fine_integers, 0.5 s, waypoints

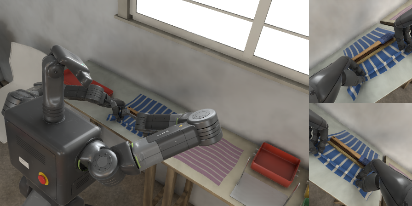R 447 -104 796, 1 14 -99, 100 8 2, 0, tips 15 37 125, 21 50 126, 4 54 125, -12 47 122, -28 49 109. L 451 70 796, 1 -15 -99, -99 10 -2, 0, tips 14 -39 126, 22 -52 126, 4 -55 125, -12 -47 122, -28 -49 109. Base. Camera -319 -608 1757, 65 41 -64, 58 -81 7
44709,-10366,79554,-20691,-22398,-1643,15,1483,3697,12485,2139,4997,12556,436,5428,12483,-1248,4711,12205,-2769,4879,10922,45060,6951,79615,20404,-22560,1747,0,1429,-3892,12601,2212,-5160,12580,426,-5527,12526,-1227,-4704,12166,-2762,-4879,10933,0,0,0

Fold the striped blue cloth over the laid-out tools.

44642,-10405,79248,-20730,-22248,-1596,0,1526,4076,12338,2087,4765,12442,442,4799,12476,-1246,4744,12201,-2751,4901,10920,45084,6996,79178,20399,-22525,1671,0,1457,-3968,12405,2101,-5007,12518,431,-4723,12582,-1220,-4763,12195,-2769,-4947,10930,-1,-7,0
